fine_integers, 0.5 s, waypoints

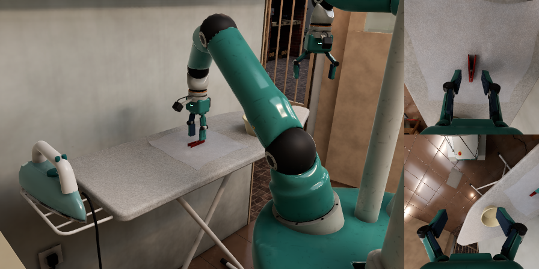R 435 57 1139, 0 0 -100, 0 100 0, 96. L 493 416 919, 0 0 -100, 71 71 0, 42. Camera -657 382 1386, 93 1 -38, 2 -100 2
43537,5743,113909,7,-31404,-1,9598,49348,41590,91941,-11979,-29025,20,4244

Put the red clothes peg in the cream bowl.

43461,5732,113945,7,-31410,-2,9600,49326,41367,89696,-12104,-28978,13,4244
